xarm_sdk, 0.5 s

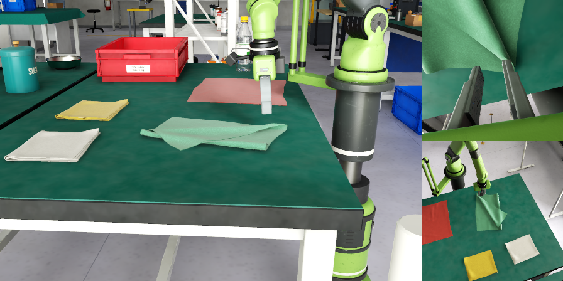R 261 -79 53, -7 5 -100, -75 -66 2, 28. Camera 1013 595 340, -61 -72 -34, -76 65 -1
arm.set_servo_cartesian([261.3, -78.8, 52.8, 178.9, 4.6, -48.8])
arm.set_gripper_position(232)

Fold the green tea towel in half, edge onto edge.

arm.set_servo_cartesian([360.8, -103.6, 66.6, 179.9, 2.5, -27.2])
